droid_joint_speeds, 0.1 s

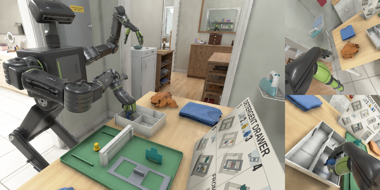R joints 81 10 -92 111 45 -105 112, 426 25 61, 1 1 -100, 96 -28 1, 13, tips 15 33 125, 24 60 125, 6 62 125, -10 43 56, -22 42 51. L joints 130 85 -67 110 99 -114 26, 299 420 394, 0 0 -100, -100 0 0, 96, tips 15 12 123, 21 -106 124, 4 -106 125, -13 -107 122, -28 -104 102. Torso joints 352. Base. Camera 720 -675 487, -28 88 -39, 95 31 2

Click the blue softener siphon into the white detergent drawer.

[0.00, 0.00, 0.00, 0.00, 0.00, 0.00, 0.00, 1.00, 0.000, 0.000, 0.000, 0.000, 0.000, 0.000, 0.000, 0.000, 0.000, 0.000, 0.000, 0.000, 0.000, 0.000, 0.000, 0.00, 0.00, 0.00, 0.00, 0.00, 0.00, 0.00, 0.00, 0.000, 0.000, 0.000, 0.000, 0.000, 0.000, 0.000, 0.000, 0.000, 0.000, 0.000, 0.000, 0.000, 0.000, 0.000, 0.000, 0.000, 0.000, 0.00]
